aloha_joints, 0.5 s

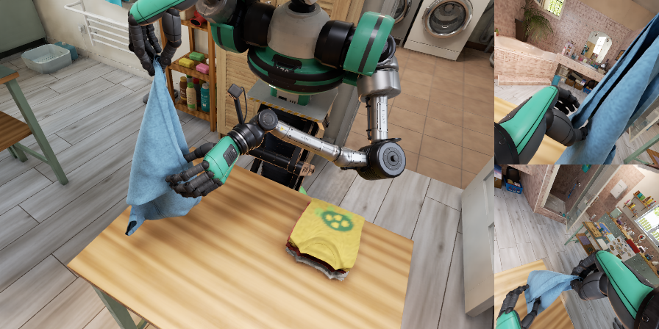R joints 136 8 -101 63 86 -115 98, 550 -82 491, 3 -5 -100, 53 -85 6, 0, tips 16 45 122, 22 57 126, 4 55 124, -12 50 122, -28 53 109. L joints 52 28 -55 113 1 -57 120, 581 -49 277, 47 -78 -42, -88 -46 -14, 41, tips 15 -19 124, 21 -75 125, 4 -75 125, -13 -76 122, -28 -78 110. Torso joints 245. Base. Camera 922 263 745, -65 -29 -70, -46 89 6
[0.910, 0.484, -0.962, 1.974, 0.010, -1.000, 2.089, 0.43, 0.015, -0.019, 0.124, 0.021, -0.075, 0.125, 0.004, -0.075, 0.125, -0.013, -0.076, 0.122, -0.028, -0.078, 0.110, 2.382, 0.147, -1.762, 1.092, 1.496, -2.013, 1.717, 0.00, 0.016, 0.045, 0.122, 0.022, 0.057, 0.126, 0.004, 0.055, 0.124, -0.012, 0.050, 0.122, -0.028, 0.053, 0.109, 0.245, 0.000, 0.000, 0.000]

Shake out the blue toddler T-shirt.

[0.910, 0.484, -0.962, 1.975, 0.010, -1.001, 2.090, 0.43, 0.015, -0.019, 0.124, 0.021, -0.074, 0.125, 0.004, -0.075, 0.125, -0.013, -0.075, 0.122, -0.028, -0.078, 0.110, 2.382, 0.147, -1.762, 1.092, 1.496, -2.013, 1.718, 0.00, 0.018, 0.061, 0.114, 0.020, 0.041, 0.119, 0.004, 0.050, 0.122, -0.012, 0.051, 0.122, -0.028, 0.053, 0.109, 0.245, 0.000, 0.000, -0.001]
